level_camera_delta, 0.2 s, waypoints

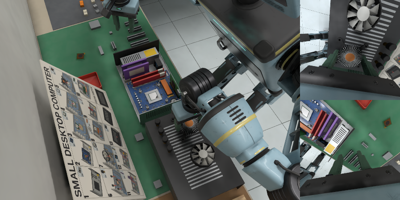R -108 685 720, 1 100 0, -96 1 26, 43. L 105 743 359, 0 100 0, -93 0 -37, 67. Base. Camera 1641, -2 86 51, 100 2 0

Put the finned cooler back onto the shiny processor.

R500500500 L492481509500500500492
